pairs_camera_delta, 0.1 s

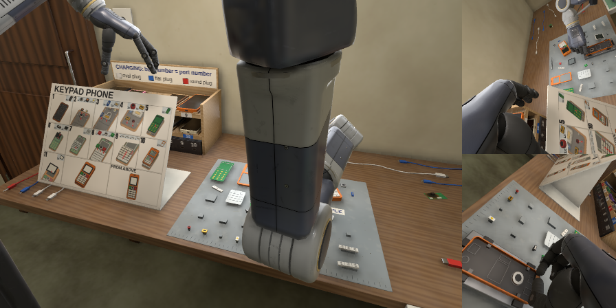R 110 131 664, -1 87 49, -94 -17 28, 0, tips 17 35 107, 19 55 108, 7 44 65, -10 42 58, -22 41 53. L -253 -211 656, 0 87 49, -99 6 -12, 96, tips 15 12 123, 21 -106 124, 4 -106 125, -13 -107 122, -28 -104 102. Base. Camera 1294, 1 -87 -49

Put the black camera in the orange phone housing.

R: position x=+0 y=+5 z=+3 rotation rx=+0.2 ry=+0.5 rz=-0.2 thumb thumb_x=+1 thumb_y=+4 thumb_z=-2 index index_x=+1 index_y=-4 index_z=-2 middle middle_x=+0 middle_y=+0 middle_z=+1 ring ring_x=+0 ring_y=+0 ring_z=+0 little little_x=+0 little_y=+0 little_z=+0 | L: position x=+0 y=+0 z=+0 rotation rx=+0.1 ry=+0.0 rz=+0.0 | base forward=+0 left=+0 turn_left=+0.0
